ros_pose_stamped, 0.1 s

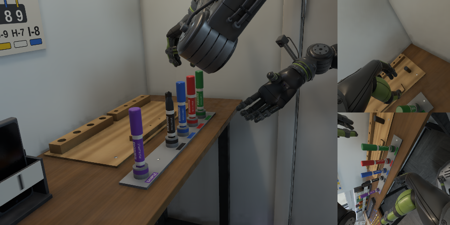R 233 113 843, -6 100 8, 61 10 -79, 96, tips 15 -12 123, 21 106 124, 4 106 125, -13 107 122, -28 104 102. L 475 102 903, 0 2 -100, -98 -20 -1, 36, tips 15 -21 124, 24 -72 125, 6 -72 126, -10 -40 66, -21 -39 59. Camera -161 775 1045, 70 -65 -30, -70 -71 -6
right_pose: {position: {x: 0.2332, y: 0.1131, z: 0.8427}, orientation: {x: -0.636, y: -0.239, z: -0.217, w: 0.701}}
right_gripper: {position: 0.0960}
right_thumb: {thumb_x: 0.0150, thumb_y: -0.0120, thumb_z: 0.1231}
right_index: {index_x: 0.0211, index_y: 0.1057, index_z: 0.1242}
right_middle: {middle_x: 0.0040, middle_y: 0.1062, middle_z: 0.1253}
right_ring: {ring_x: -0.0125, ring_y: 0.1067, ring_z: 0.1216}
right_little: {little_x: -0.0281, little_y: 0.1044, little_z: 0.1022}
left_pose: {position: {x: 0.4746, y: 0.1022, z: 0.9026}, orientation: {x: -0.773, y: 0.634, z: 0.005, w: 0.008}}
left_gripper: {position: 0.0364}
left_thumb: {thumb_x: 0.0148, thumb_y: -0.0208, thumb_z: 0.1245}
left_index: {index_x: 0.0235, index_y: -0.0721, index_z: 0.1250}
left_middle: {middle_x: 0.0064, middle_y: -0.0725, middle_z: 0.1257}
left_ring: {ring_x: -0.0098, ring_y: -0.0399, ring_z: 0.0661}
left_little: {little_x: -0.0209, little_y: -0.0389, little_z: 0.0595}

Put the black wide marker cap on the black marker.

right_pose: {position: {x: 0.2330, y: 0.1132, z: 0.8428}, orientation: {x: -0.636, y: -0.239, z: -0.217, w: 0.701}}
right_thumb: {thumb_x: 0.0149, thumb_y: -0.0119, thumb_z: 0.1231}
left_pose: {position: {x: 0.5028, y: 0.0978, z: 0.8953}, orientation: {x: -0.767, y: 0.641, z: 0.002, w: 0.006}}
left_gripper: {position: 0.0367}
left_thumb: {thumb_x: 0.0150, thumb_y: -0.0202, thumb_z: 0.1244}
left_index: {index_x: 0.0236, index_y: -0.0720, index_z: 0.1251}
left_middle: {middle_x: 0.0064, middle_y: -0.0724, middle_z: 0.1257}
left_ring: {ring_x: -0.0098, ring_y: -0.0402, ring_z: 0.0656}
left_little: {little_x: -0.0208, little_y: -0.0396, little_z: 0.0587}
